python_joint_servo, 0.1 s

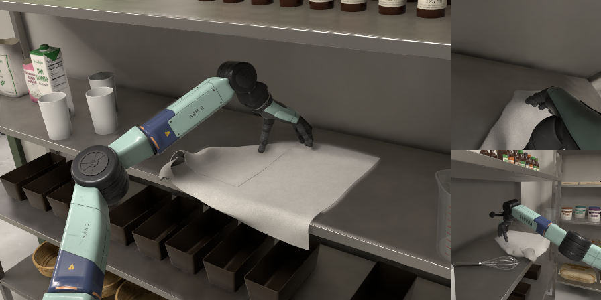R joints 106 -63 89 46 58 73 19, 552 498 23, 1 0 -100, 100 9 1, 96, tips 15 -13 123, 21 101 126, 4 106 125, -13 107 122, -27 101 104. Camera 245 -662 640, 12 88 -46, 98 -17 -8
arm.servo_j([1.842, -1.094, 1.555, 0.811, 1.008, 1.282, 0.331])
arm.gripper.move(0.096)
arm.move_thumb(0.015, -0.013, 0.123)
arm.move_index(0.021, 0.101, 0.126)
arm.move_middle(0.004, 0.106, 0.125)
arm.move_ring(-0.013, 0.107, 0.122)
arm.move_little(-0.027, 0.101, 0.104)

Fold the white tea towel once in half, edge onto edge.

arm.servo_j([1.836, -1.097, 1.555, 0.825, 1.009, 1.274, 0.327])
arm.move_index(0.021, 0.105, 0.124)
arm.move_little(-0.028, 0.104, 0.102)
